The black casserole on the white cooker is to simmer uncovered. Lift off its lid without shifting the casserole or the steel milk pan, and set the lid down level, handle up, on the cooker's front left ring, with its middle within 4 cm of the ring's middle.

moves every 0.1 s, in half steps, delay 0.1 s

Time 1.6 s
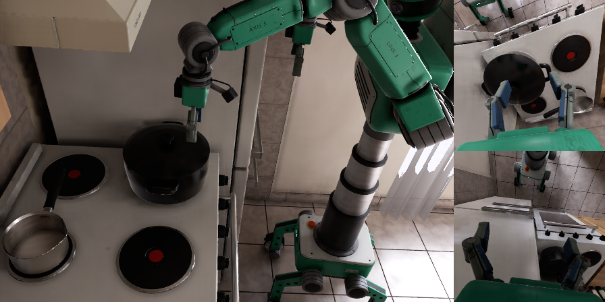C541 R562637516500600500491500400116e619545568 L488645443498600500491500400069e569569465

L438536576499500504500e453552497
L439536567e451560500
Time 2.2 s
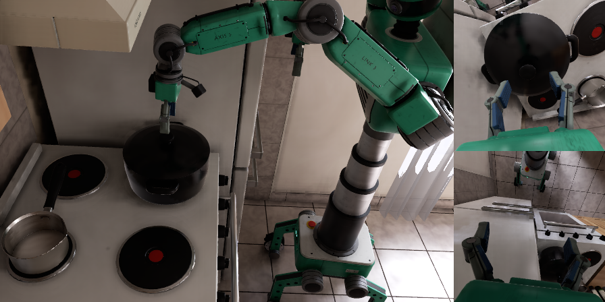C541 R562637516500600500491500400116e619546568 L472655460496600500491499400069e558583467

hold
hold
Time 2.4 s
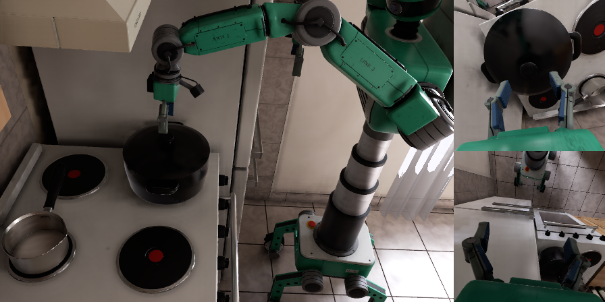C541 R562637516500600500491500400116e619546568 L471655461496600500491499400069e558584466

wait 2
L505496503
L507492505
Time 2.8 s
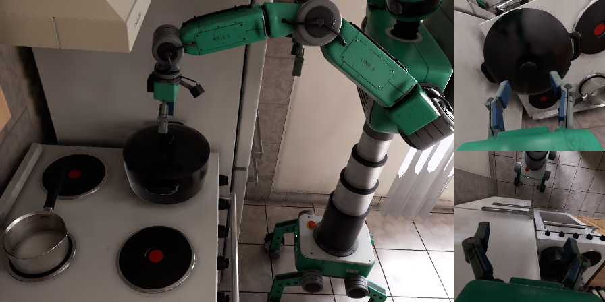C541 R562637516500600500491500400116e619546568 L471655460495600500491499400069e558584467

hold
hold
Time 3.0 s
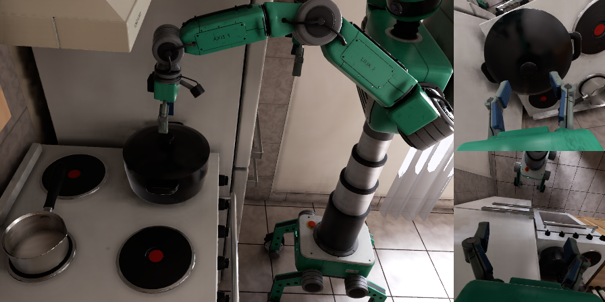C541 R562637516500600500491500400116e619546568 L472654461495600500491499400069e559583467

hold
L502516501
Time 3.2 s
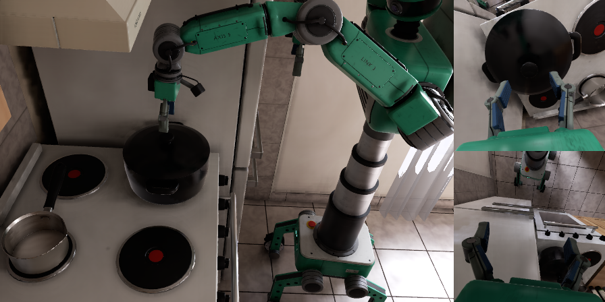C541 R562637516500600500491500400116e619546568 L472654461495600500491499400069e559583467

L501534503
L498554506
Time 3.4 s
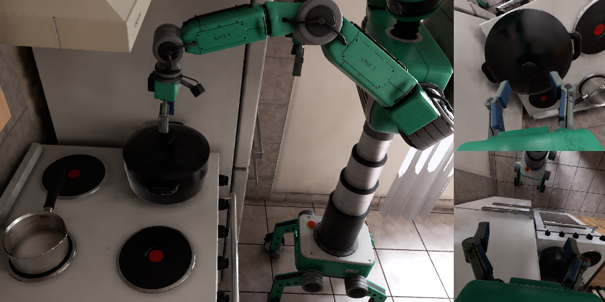C541 R562637516500600500491500400116e619546568 L472657461495600500491499400069e558585467

L495560507
L497552505
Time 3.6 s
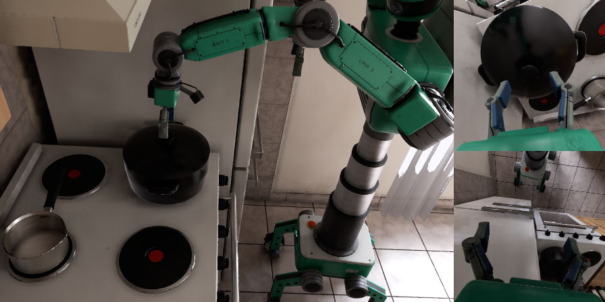C541 R562637516500600500491500400116e619546568 L471663461496600500491499400069e556587467

L501534503
R503496502 L503514502
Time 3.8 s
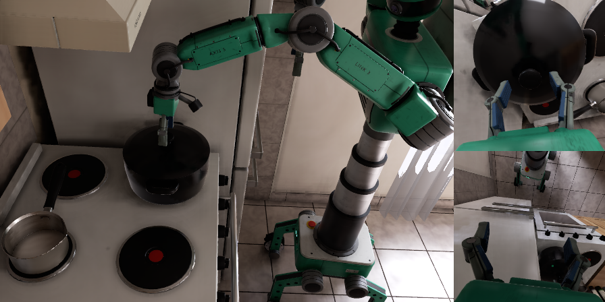C541 R562637516500600500491500400116e619546568 L470668462496600500491499400069e555589467

hold
hold
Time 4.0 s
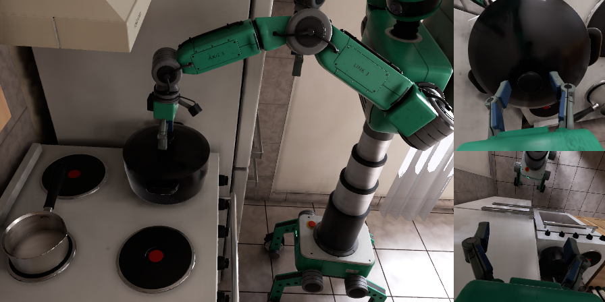C541 R562637516500600500491500400116e619546568 L470670462496600500491499400069e555590467

L503496502502500501460
L503496502500500500460
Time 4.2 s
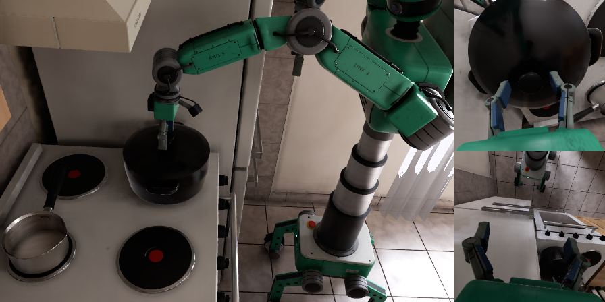C541 R562637516500600500491500400116e619546568 L470670462495600500491499400069e555589467

L503496502500500500460
hold
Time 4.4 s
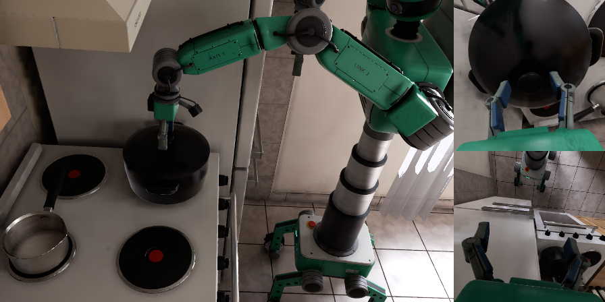C541 R562637516500600500491500400116e619546568 L470670462495600500491500400069e555589467

hold
L502496501500500500460
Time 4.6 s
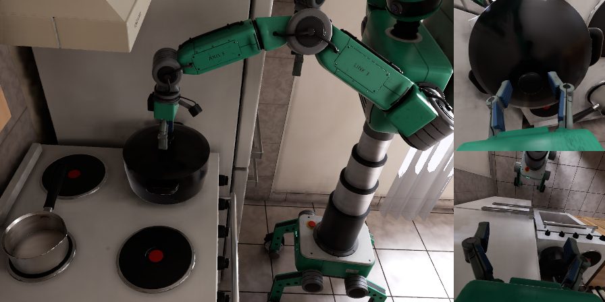C541 R562637516500600500491500400116e619546568 L470670462495600500491500400044e555589467

L503496502500500500462
hold
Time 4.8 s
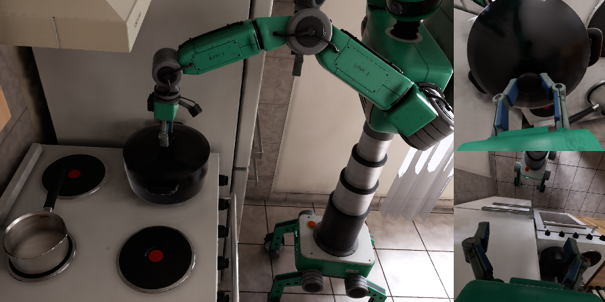C541 R562637516500600500491500400116e619546568 L470670461496600500491500400037e555590467

L503494502
L503486502
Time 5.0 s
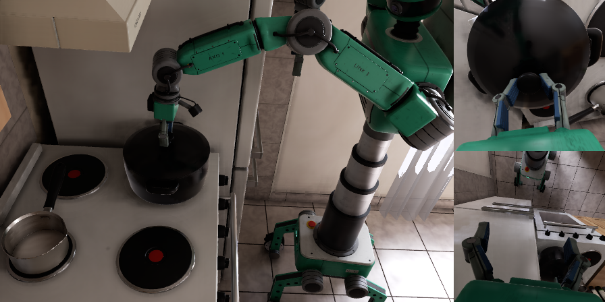C541 R562637516500600500491500400116e619546568 L470670461495600500491500400037e555589467

L503476502
L503456502
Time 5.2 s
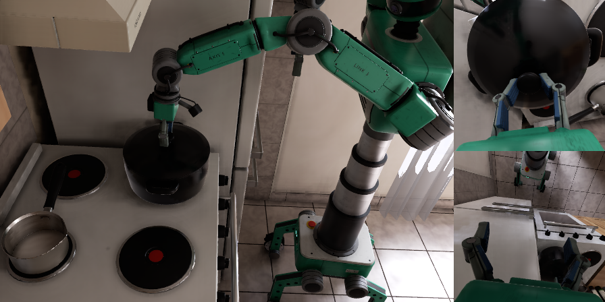C541 R561637516500600500491500400116e619546568 L470670461496600500491500400037e555589467

L502438501
L503430502
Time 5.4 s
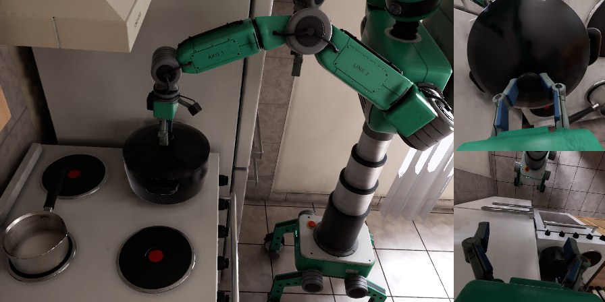C541 R561637516500600500491500400116e619546568 L470666461496600500491500400037e556587467

L505442503
L505464503
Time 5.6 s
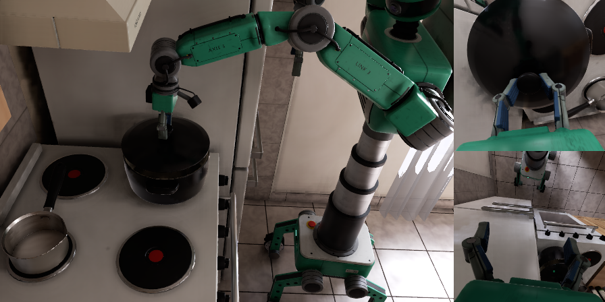C541 R561637516500600500491500400116e619545568 L470660461496600500491500400037e557586466

hold
hold
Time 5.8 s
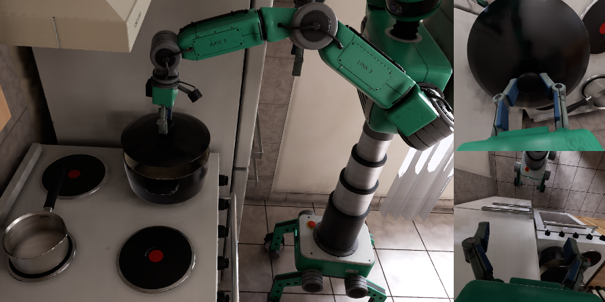C541 R561637516500600500491500400116e619545568 L470659462496600500491500400037e557585466

hold
hold
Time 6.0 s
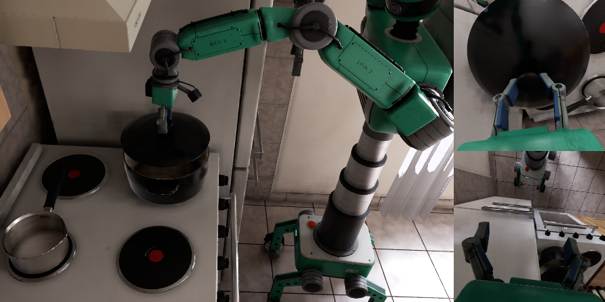C541 R561637516500600500491500400116e619546568 L470659461496600500491500400037e557585466

hold
L508486503
hold
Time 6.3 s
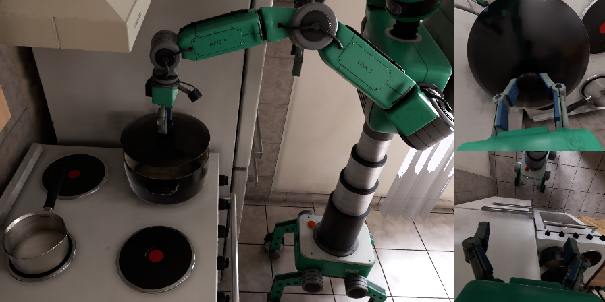C541 R561637516500600500491500400116e619545568 L470659461496600500491500400037e557585466

hold
hold
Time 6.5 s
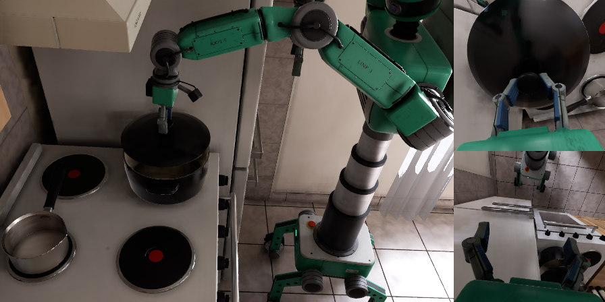C541 R561637516500600500491500400116e619545568 L470658462496600500491500400037e557585466

L507488483
L508488460
L508486425e491500464
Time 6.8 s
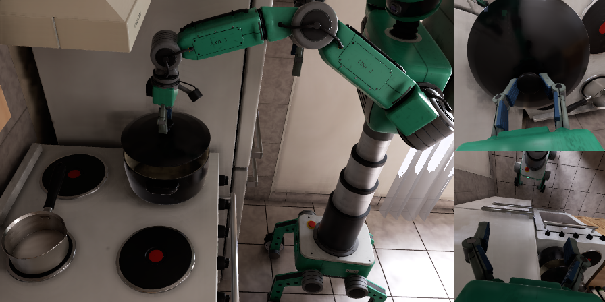C541 R561637516500600500491500400116e619546568 L470658459495600500491500400037e557584464

L509486402
L505486387
